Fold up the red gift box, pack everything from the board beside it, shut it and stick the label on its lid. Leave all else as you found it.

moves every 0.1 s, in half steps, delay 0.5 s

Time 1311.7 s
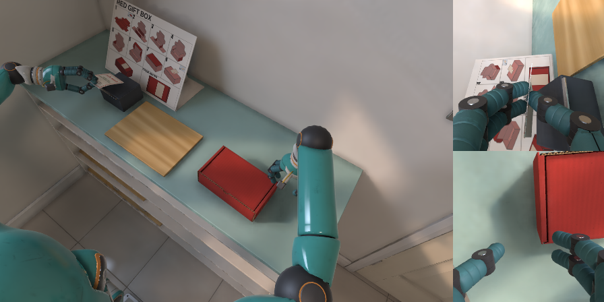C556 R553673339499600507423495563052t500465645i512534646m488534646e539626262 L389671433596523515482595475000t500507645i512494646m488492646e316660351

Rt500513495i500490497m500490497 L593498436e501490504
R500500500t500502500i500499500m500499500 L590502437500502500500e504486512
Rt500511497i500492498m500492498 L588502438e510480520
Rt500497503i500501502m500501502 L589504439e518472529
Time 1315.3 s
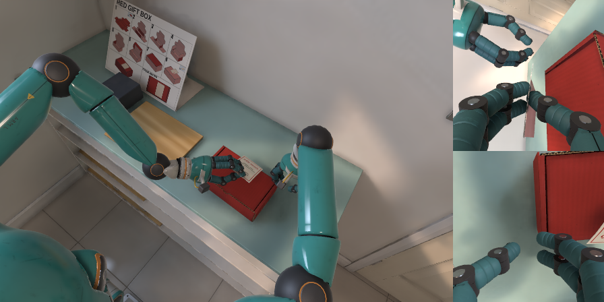C556 R553673339499600507423495563018t500482645i512517646m488517647e539626262 L519670345596527511477593471000t500507645i512494646m488492646e413604363

R501500498
hold
hold
hold
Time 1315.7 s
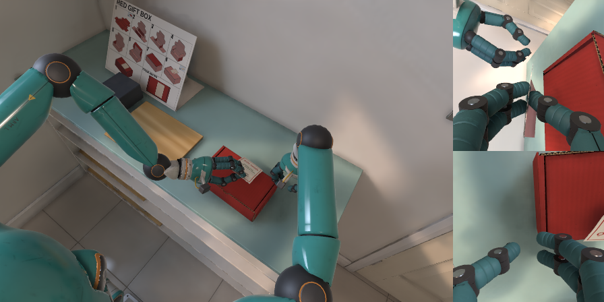C556 R553672339499600507423495563018t500482645i512517646m488517647e539626262 L519671345596527511477593470000t500507645i512494646m488492646e414603363

L501516498497500501500
R497502503 L499532497495500503500
R482506515500498500500 L496538494492500504500
R467508531500496500500 L492536491494500504500i500508496m500504499
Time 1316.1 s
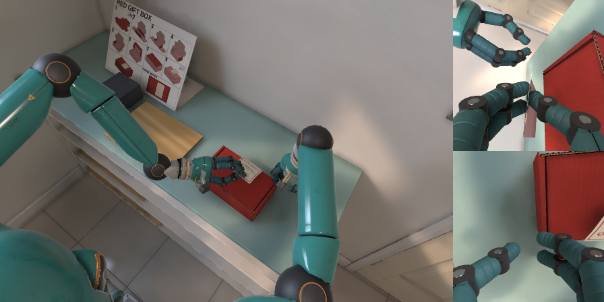C556 R553673338499600507423495563018t500482645i512517646m488517647e539626262 L519670345596527511477593470000t500507645i512494646m488492646e414603363

R455508540500496500500 L491534489494500504500
R458506539500496500500 L490530486
R475504525 L493518489
hold
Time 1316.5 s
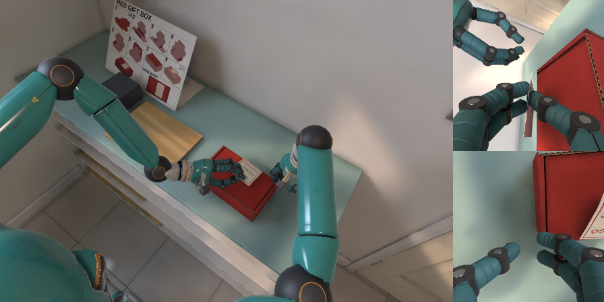C556 R553673339499600507423495563018t500482645i512517646m488517647e539626262 L519674345595528511476592469000t500507645i512494646m488492646e414606363

R500500500 L500502500
hold
hold
hold
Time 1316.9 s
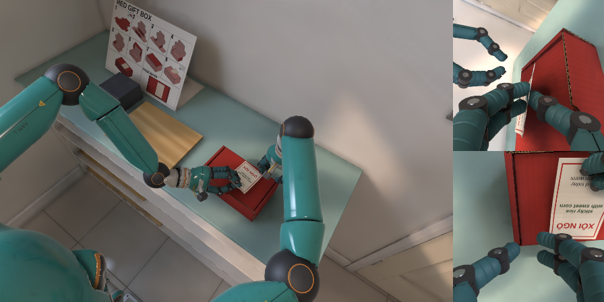C556 R544674347499600507421495561018t500482645i512517646m488517647e535627269 L516682342595531509474590465000t500507645i512495646m488492647e415611364

R471508518 L504516482496496505500e567442431
R444518536 L504510495497490501500e620392352
R439528539 L504486514503490497500e589414369
R447534533 L501484515t500494497i500506497m500506497e532464441
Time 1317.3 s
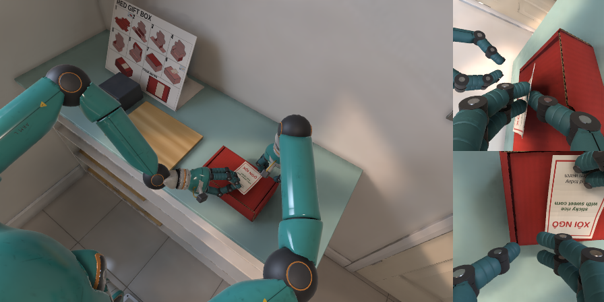C556 R544675347499600507421495561018t500482645i512517646m488517647e535627270 L516682342595531509474590465000t500507645i512495646m488492647e416611364

R465542524
R487538513
R499536502 L503500499502500501500
R503528499500500500500
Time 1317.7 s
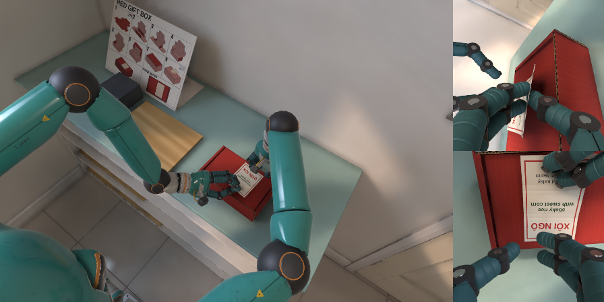C556 R536677352499600507421495561018t500482645i512517646m488517647e532628273 L517683341594532513475590464000t500507645i512495646m488492647e428600349

R503522499
Li500507497m500504499
Rt500497502
Rt500501500i500498499m500497499
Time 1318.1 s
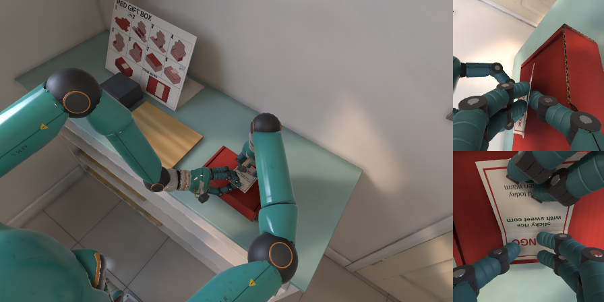C556 R530685356499600507421495561018t500482645i512517646m488517647e529632278 L517682343594532514475590463000t500507645i512494646m488492646e432596342

Rt500505499i500495499m500494498
Rt500508497i500492497m500491497
Rt500509498i500492498
Rt500506499i500495499m500496499
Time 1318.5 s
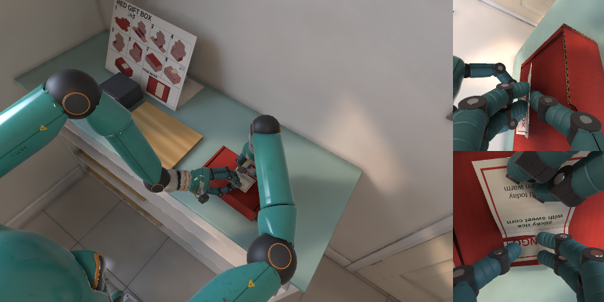C556 R530686356500600507421495561017t500483644i512517646m488517647e529633278 L517682343594532515475590464000t500507645i512494646m488493646e432596342

Rt500500501i500499501m500501501
R503514499t500496503i500502502m500504502
Rt500494503i500503502m500505502
Rt500493503i500504502m500506502
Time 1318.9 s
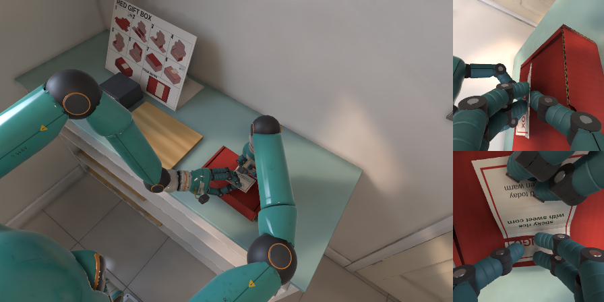C556 R530686356500600507421496561006t500488642i512513644m488510644e529633278 L517682342594532514475590464000t500507645i512494646m488493646e432596342

Rt500492503i500505502m500506502 Lt500496498i500504498m500502499
Lt500499500i500501500m500501500
Rt500492504i500506503m500506503 Lt500501500i500499500m500499500
Rt500492504 Lt500503500i500497500m500497500
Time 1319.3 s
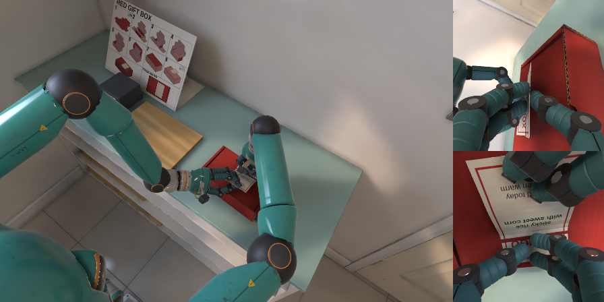C556 R530686357499600507421495561000t500492641i512510643m488508644e529634278 L517682342594531514475590464000t500507645i512494646m488493646e432596342

Lt500504500i500496500m500496500
Lt500507500i500493500m500493500
Rt500492503 Lt500508500i500493500m500494500
Rm500506502 Lt500508500m500495500
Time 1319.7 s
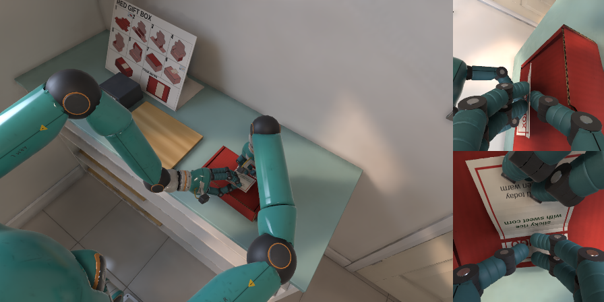C556 R530686357499600507421495561002t500491641i512510644m488510644e529634278 L517682342594531514475590464000t500508645i512494646m488493646e432596342

Lt500506500i500497501
Lt500504500
hold
L500500500500504500500e492502512
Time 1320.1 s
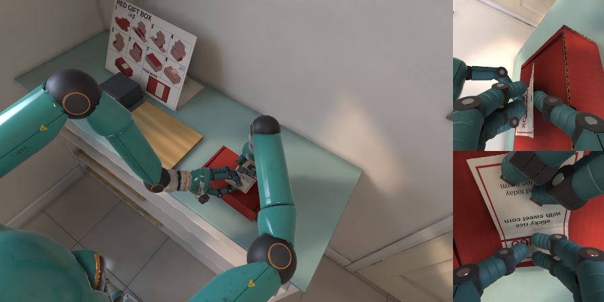C556 R530686357499600508421495561003t500491642i512511644m488511645e529634278 L517682342594531514475590464005t500512645i512490646m488489646e432596342

L498498499500506500500t500499500e484504524
L499498497500506500500t500498500e484504522
L496498494500508500500t500497500e486502518
L492496491500508500500t500497500e483500520
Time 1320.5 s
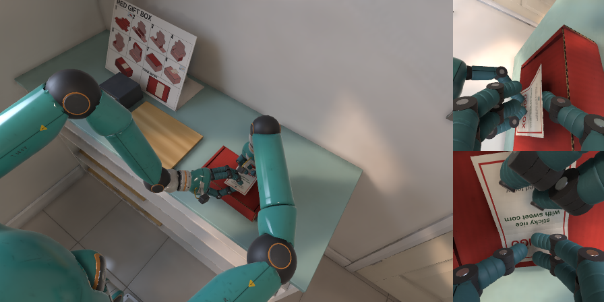C556 R530686357499600508421495561004t500490642i512511644m488511645e529634278 L517682342594531514475590464018t500520645i512484647m488484646e432596342

L487500487497508501500t500497499e482504522
L482498484497508501500t500496499e477502526
L478498484500508500500e477502524
L473500485500508500500t500496498e478502522
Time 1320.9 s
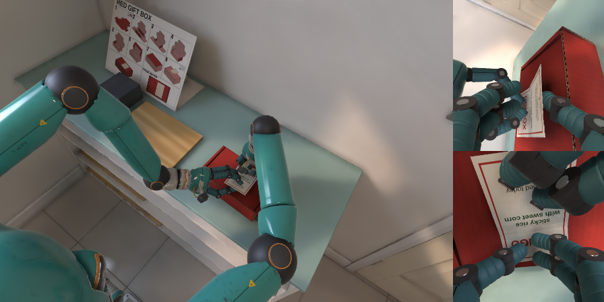C556 R530686357499600507421495561004t500490642i512511644m488512645e529634278 L517682342594531512474590465019t500520646i512484647m488484646e430596345

L469498486497508501500t500496498e470500528
Rt500495503 L458496488497508501500t500495498e458502537
L457496490499508502500e457502536
Rm500501501 L473496491t500496498
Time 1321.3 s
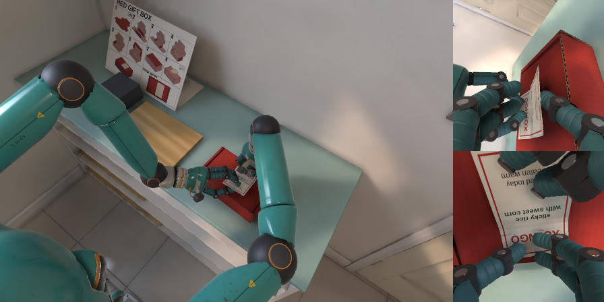C556 R530686356499600507421495561008t500488642i512513645m488514645e529633278 L514681341595531506473590466018t500519647i512484647m488484646e426597350

hold
hold
Ri500502501 L501502503
Lt500501500
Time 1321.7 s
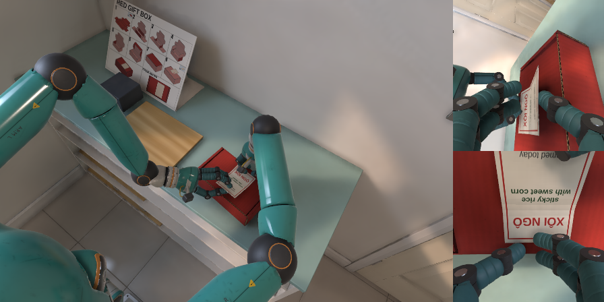C556 R530686357499600507421495561010t500488643i512513645m488515646e529633278 L507681339595531501471590468015t500517646i512484647m488484646e420598356

hold
L503502505t500502501
Lt500502501
L503504503t500502501
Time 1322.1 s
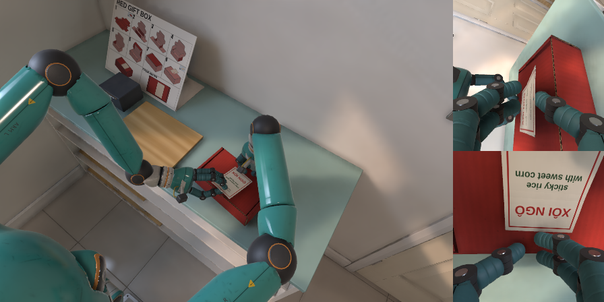C556 R530686357499600508421495561011t500488643i512514646m488516646e529633278 L505680338595532500470590468012t500514644i512484647m488484646e417598359

hold
hold
Lt500501500
R506514494 Li500505500m500504500
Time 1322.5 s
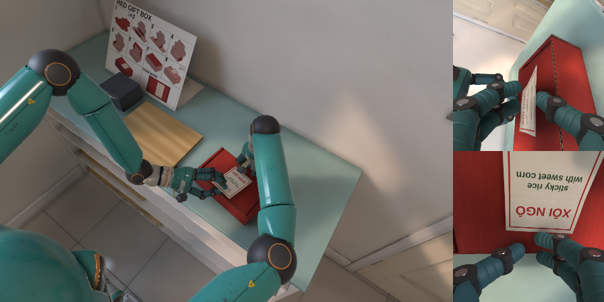C556 R530686357499600508421495561011t500488643i512514646m488516646e529633278 L505680338595532500470590468014t500516645i512484647m488484646e417598359

R514494477498504499500
R523476455498506499500 Li500505500m500504500
R527474437500508500500e541484440 Li500506500m500504500
R528490433500508500500t500498500i500501500m500501500e538490435 Li500505500m500504500
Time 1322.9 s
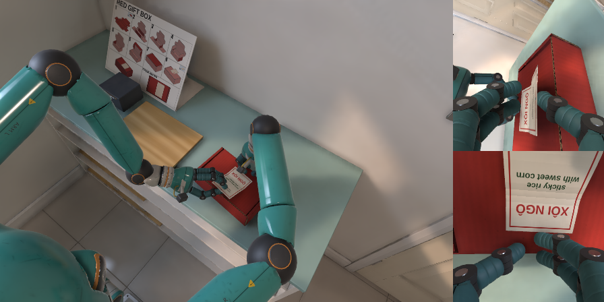C556 R530686357499600508421495561011t500488643i512514646m488516646e529633278 L505680338595532500470590468015t500517645i512484647m488484646e417598359

R522512451500506500500 Li500506500m500504500
R513524475499504502500t500499500 Lm500505500
R505528491 Lm500505500
R501520498 Lt500499500i500501499m500500499
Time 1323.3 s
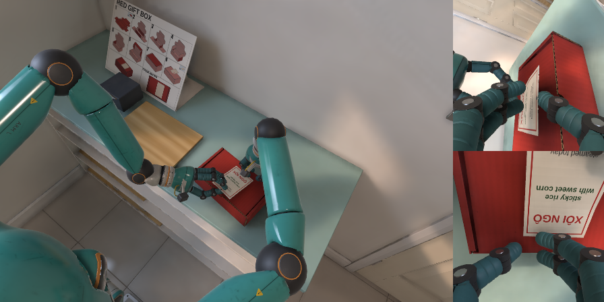C556 R533683350500600507423495563016t500484645i512516646m488516647e532633273 L506681339595532500470590468012t500518645i512489647m488488646e417598359

R501512498 L500500500t500496499i500503498m500501499
Lt500493497i500505497m500503498
Lt500493497i500505497m500504498
Lt500494498i500505498m500504498
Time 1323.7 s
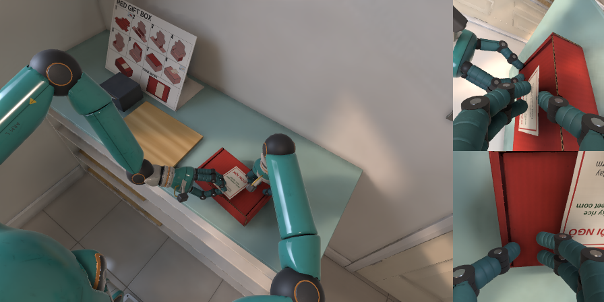C556 R537685341500600507425495566018t500482645i512517646m488517647e538633263 L506680338595532500470590468006t500518645i512495647m488493647e417598359

Rt500499501 Lt500497500i500503500m500502500
hold
Ri500501501 L500500500t500497499m500502499
L501500498t500496499i500504499m500504499
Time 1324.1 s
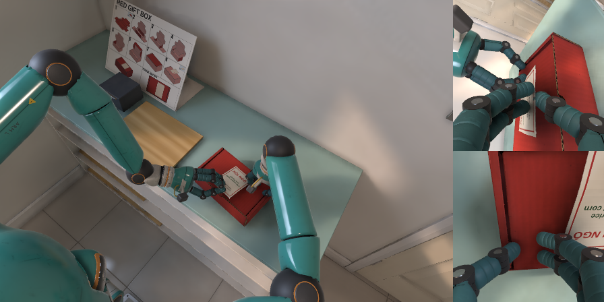C556 R537686341500600508425495566018t500482645i512517646m488517647e538633262 L505680338595532500470590468001t500514644i512498645m488494645e417598359

Rm500499500 Li500505498
Lm500503499
L500500500t500495498m500503499
Rt500498501 Li500505498
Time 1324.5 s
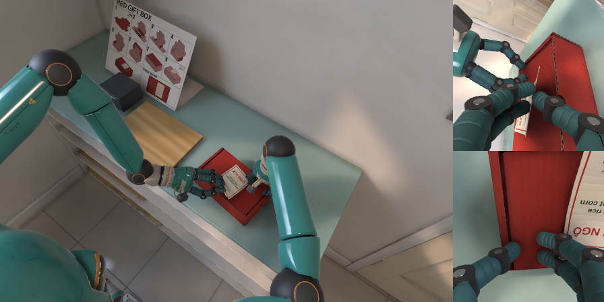C556 R537686341500600508425495566018t500483645i512517646m488517647e538633262 L505680338595532500470590468000t500512644i512499646m488496645e417598359

L502496501501500498500
L506492502504500495500e496510507
L507486504507500492500e489514513
L509480505509498490500e484514518
